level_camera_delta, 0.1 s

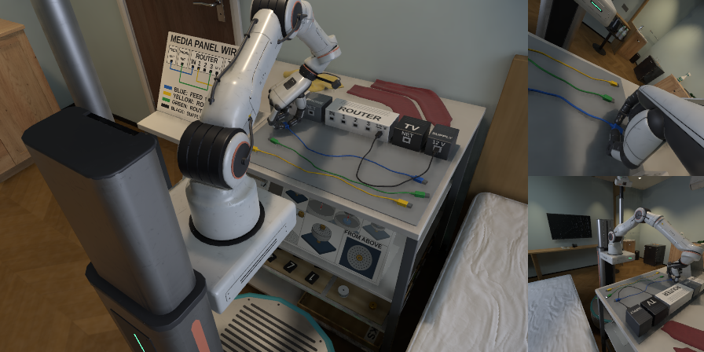R 17 782 1182, -8 99 11, -92 -4 -38, 1, tips 25 51 154, 26 83 156, 9 64 92, -14 60 81, -31 58 74. Base. Camera 797, -5 65 76, 100 8 0

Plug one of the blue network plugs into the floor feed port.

R499491499500500500499t500501500i500498499m500499503r500499503l501499502 B500500500
